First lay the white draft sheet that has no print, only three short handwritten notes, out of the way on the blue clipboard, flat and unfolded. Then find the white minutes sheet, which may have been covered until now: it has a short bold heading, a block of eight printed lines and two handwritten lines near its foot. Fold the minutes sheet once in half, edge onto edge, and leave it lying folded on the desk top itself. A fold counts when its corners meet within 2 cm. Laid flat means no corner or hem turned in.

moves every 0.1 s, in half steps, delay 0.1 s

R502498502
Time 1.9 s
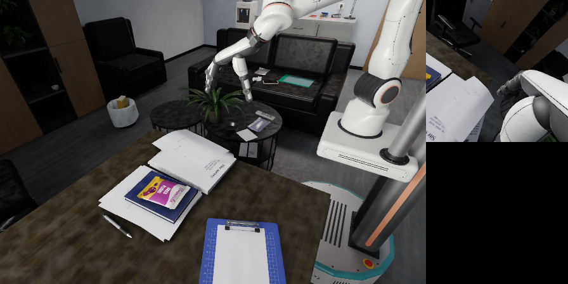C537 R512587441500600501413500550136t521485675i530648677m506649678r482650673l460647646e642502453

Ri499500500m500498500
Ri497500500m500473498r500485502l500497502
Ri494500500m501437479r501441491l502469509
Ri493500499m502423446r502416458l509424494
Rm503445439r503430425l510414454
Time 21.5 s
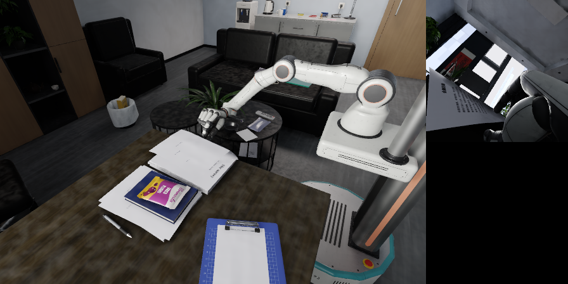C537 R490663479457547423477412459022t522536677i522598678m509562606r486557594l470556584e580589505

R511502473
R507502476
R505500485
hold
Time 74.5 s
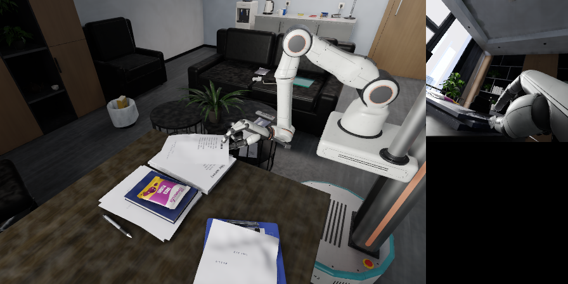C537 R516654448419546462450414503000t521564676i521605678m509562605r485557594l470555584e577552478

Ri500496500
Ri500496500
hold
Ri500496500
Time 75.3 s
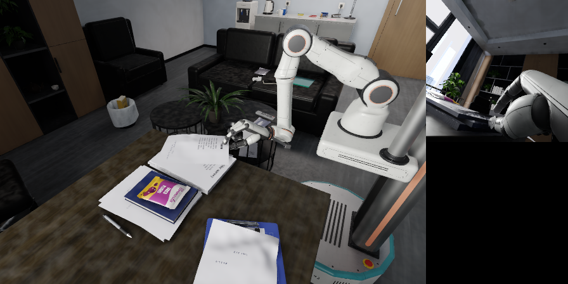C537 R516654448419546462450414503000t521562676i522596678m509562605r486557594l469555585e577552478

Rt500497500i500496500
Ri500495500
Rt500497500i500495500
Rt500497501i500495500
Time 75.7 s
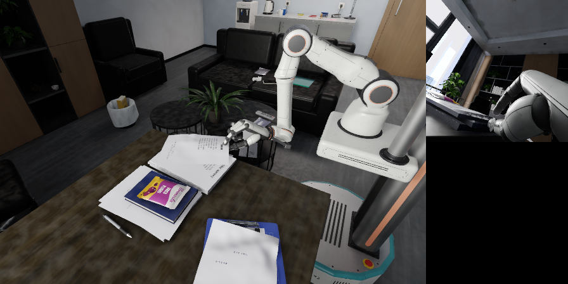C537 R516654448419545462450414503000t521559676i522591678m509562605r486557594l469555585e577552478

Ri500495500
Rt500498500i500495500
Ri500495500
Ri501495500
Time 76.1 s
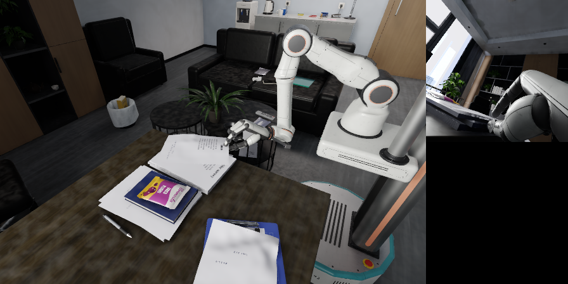C537 R516654448419546462450414503000t521556677i522584678m509562605r486557594l469555585e577552478

Rt500499500i501495500
Rt500499500i500495500
Ri500495500
Rt500499500i500494500
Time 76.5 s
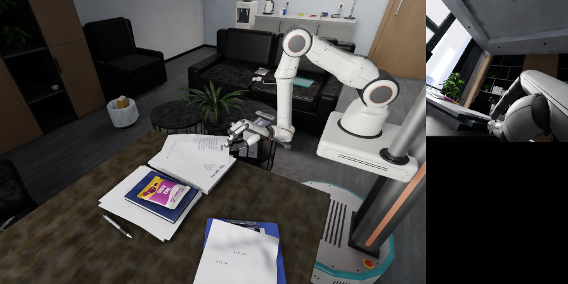C537 R516654448419545462450414503000t521555676i523578679m509562605r486557594l469555585e577552478

Ri501494499
Ri501493498
Rt501511497i502488496m500500499r500500498l501500499
Rt503525491i505476490m500500496r500500496l501501496
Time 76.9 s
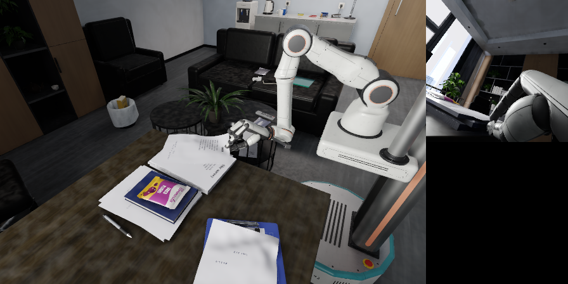C537 R516654448419545462450414503000t521553677i524573678m509562605r486557594l469555585e577552478

Rt504536485i507465483m500500495r500500496
Rt504536484m500500495r500500496l501501496
Rm500500495r500500496l501501496
Ri507465483m500500496r500500496
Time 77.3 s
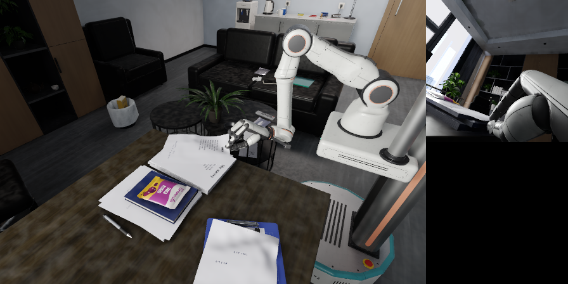C537 R516654448420546462450414503000t521554676i524573678m509562600r486557589l470556580e577552478

Rm500500496r500501496l500501497
Rm500500496r500501496l500501497
Rt504537484m500500496r500501496l500501497
Rm500500496r500501496l500501497
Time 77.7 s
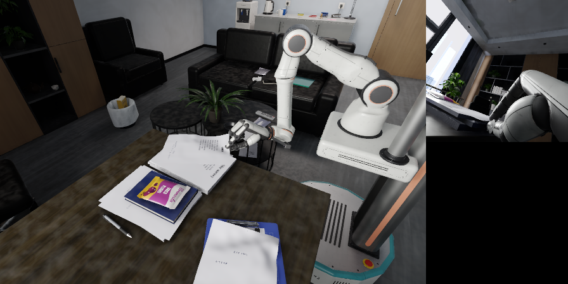C537 R516654448420546462450414503000t521554676i524572678m509562594r486558584l470558576e577552478

Rm500501496l500501497
Rr499502498
Rm500502498
Rr499502499
Rr500502499
hold
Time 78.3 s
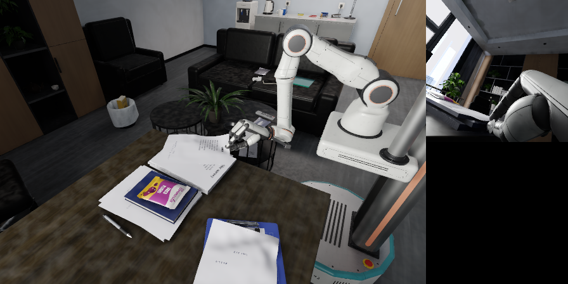C537 R516654448420546462450414503000t521554677i524572678m509564589r486561580l469559572e577552478

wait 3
Rm499498505r499499506l502499505
Rm499500507
Rm500500507r499499506l501499505
Rm500500507r498499507l500499506
Rm499501508r498500507l500499506
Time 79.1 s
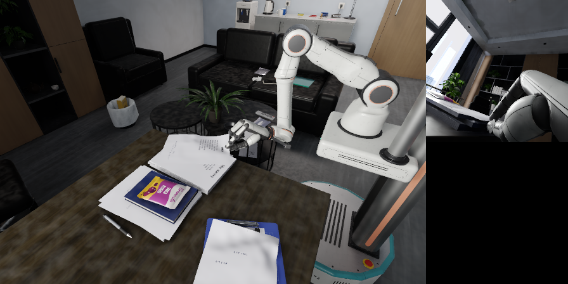C537 R516654448420546462450414503000t521554677i524572678m508563595r485560586l470558577e577552478

Rm499501508r498500507l501500506
Rm499502508r499501507l501500506
Rm500502508r499501507l501500506
Rm500502508r500501507l501501506
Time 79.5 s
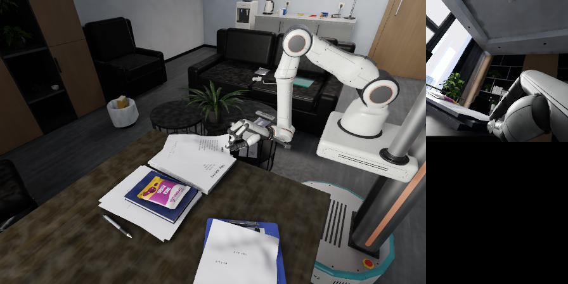C537 R516654448420546462450414503000t521554677i524572678m507564605r483560594l469557586e577552478

Rm500503508r500502508l501501507
Rm500503508r500502508l501502507
Rm500504508r500502508l501502507
R500492500m500504508r500503508l501503507
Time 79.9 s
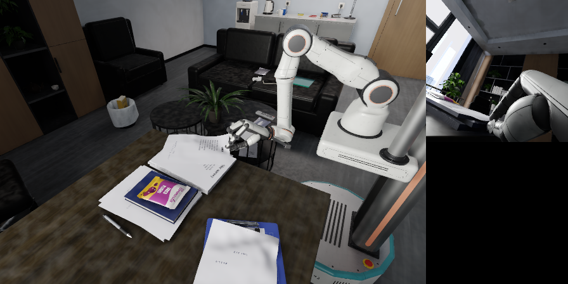C537 R516654448420546462450414503000t521554677i524572678m507567616r483562605l470558595e577552478

R498466498499494496500m500505508r500503508l501503507
R495438495500488492500m500505508r500504508l501503507
R495422495502486489500m500506508r500504508l500503507
R496420493502486489500m500506508r500505508l500504507
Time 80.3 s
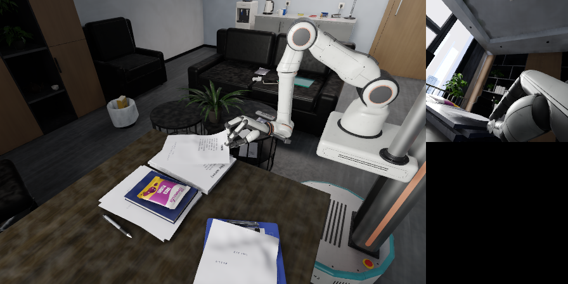C537 R515648447423548458447415501000t521554677i524572678m507573626r483566615l470561604e582544478

R496422493502486489500m500507508r500505508l500504507
R496422493502486489500m500507507r501506507l499504506
R498420490501486487500m500508507r500506507l499504506
R500418488501486487500m500508507r500507507l499505506
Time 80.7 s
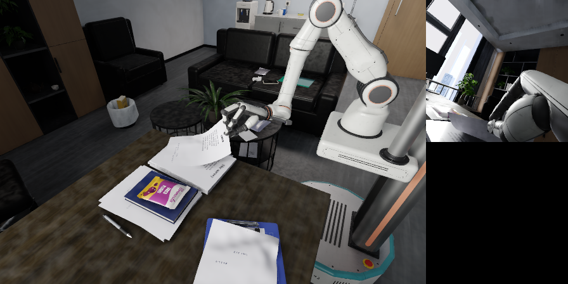C537 R514632444432554451441420494001t521554676i524573678m507581637r483572626l469564612e597525475

R504414481503486483500i507464482m500508507r500507507l499505506
R509412474503484475500m499509506r500508507l501506505
R513410467502482471500m499509506r500508506l502508506
R515412466504482471500m500510506r500509506l502508505
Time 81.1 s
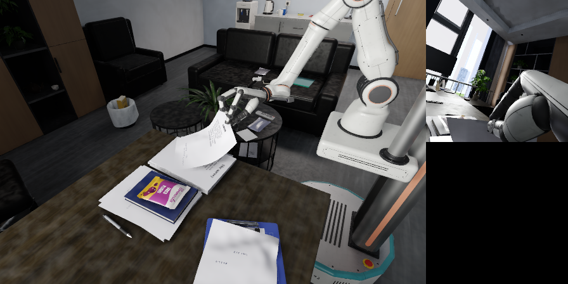C537 R515615439446564445431429486006t521555676i524573678m507592646r483581635l467571620e618510468

R515410464504482471500m500510505r500509506l502508505
R515410462504482471500m500511505r500509505l501509505
R517416464504484471500m500511504r500510505l501509504
R517420464504482471500m500511504r500510505l501509504
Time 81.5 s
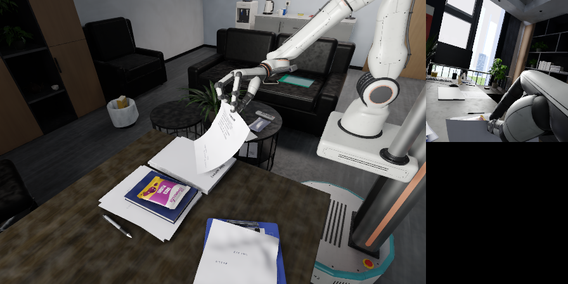C537 R519597431470574440419447475012t521555676i524573678m507605653r483592643l468581628e638503460

R519432465507480474500m500511503r499510504l501507504
R522446469510478478500m500508503r499508504l501505503
R525466472511474483500m500506503r500506504l501504503
R528482476514472489500m500504503l501504503
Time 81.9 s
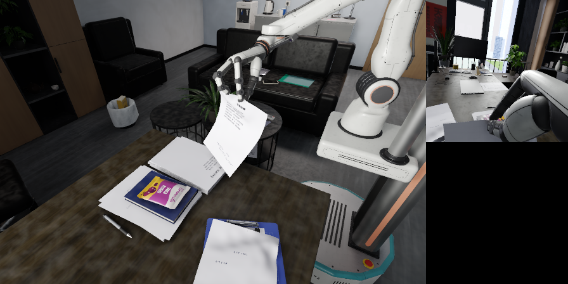C537 R524583424495581442415466460019t521555676i524573678m507619658r483605648l468591633e645502458

R530494477514470491500m500503503r500503503
R532500477514468491500m500503503r500503503l501503503
R532502479516468490500m500503503r500504503l501503503
R532502479516470490500m500503503r500504503l501503503
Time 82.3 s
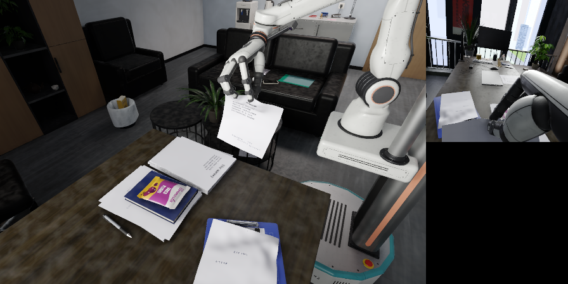C537 R531582419513587452424478439021t521556676i524573678m507624662r483609653l468596637e641502458

R532504479514470491500m500504503r500504503l500504502
R532504477514468491500m500504503r500503503l500504502
R532504477514470491500m500504503r500503503l500504502
R532502477514470491500m500504502r500503503l500503502
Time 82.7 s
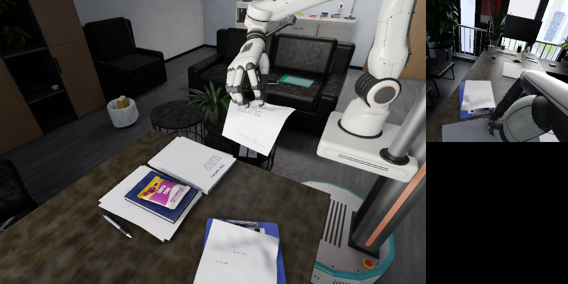C537 R537583415527590466436490423023t521556676i524573678m506628665r483614656l468600640e636503457

R534502479514470491500m500504502r500504503l500503502
R532502479515472493500m500504502r500504503l500503502
R520502488509482494500m500504502r500504502l500503502
Rm500504502r500504502l500503502
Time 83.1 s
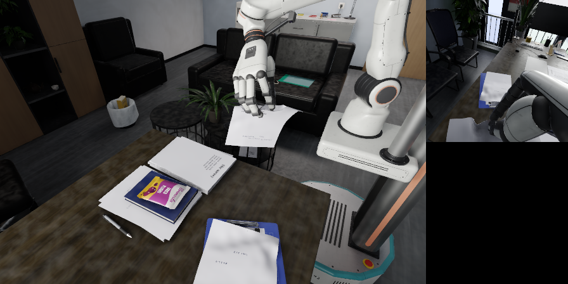C537 R545584411540591487458506410026t520556676i524573678m506634669r483618661l468605643e631505455

R502498502m500504502r500504502l500504502
Rm500504502r500504502l500504502
Rm500504502r500504502l500504502
Rm500504502r500504502l499504501
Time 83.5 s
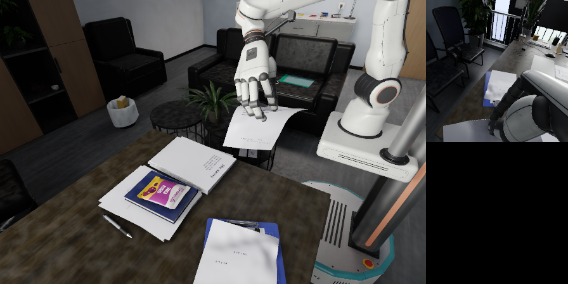C537 R546584410541590489460507408028t520556676i524573678m506639672r483624663l468610646e630505455

Rm500505502r500504502l499505501
Rm500505501r500504502l499505501
Rm500505501r500504502
Rm500505501r500504502l500504501
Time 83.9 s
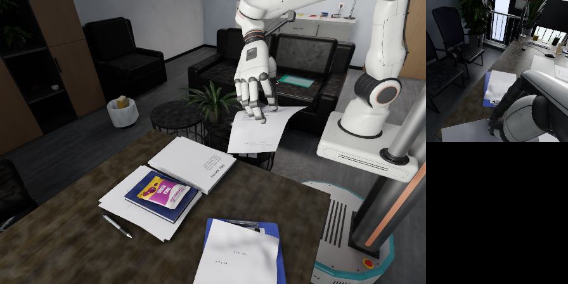C537 R546584410541590489460507409031t520556676i524573678m506646674r483629666l467616648e630505455

Rm500504501r500505501l500504501
Rm500504501r499505501l500504501
Rm500505501r499505501l499504501
Rm499505501r500504501l499505500
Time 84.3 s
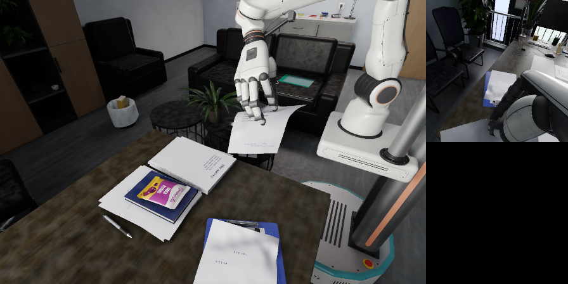C537 R546584410541590489460507409034t520556676i524573678m506652675r483635668l467621649e630505455

Rm499505501r500504501l499505500
Rm500505500r500504501l499505500
Rm500505500r500504501l499504500
Rr500505501l499504500
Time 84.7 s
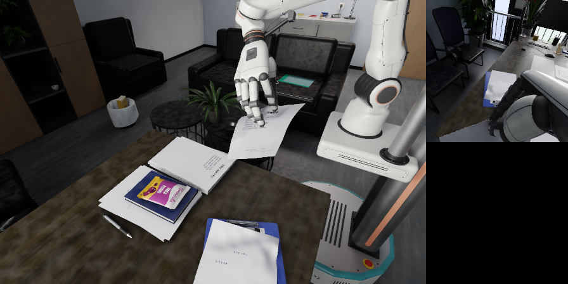C537 R546584410541590489460507409038t520556676i524573678m505659677r482641669l466627649e630505455

Rr500505500l499504500
Rr500505500l499504500
Rr500505500l499504500
Rr500504500l499504499
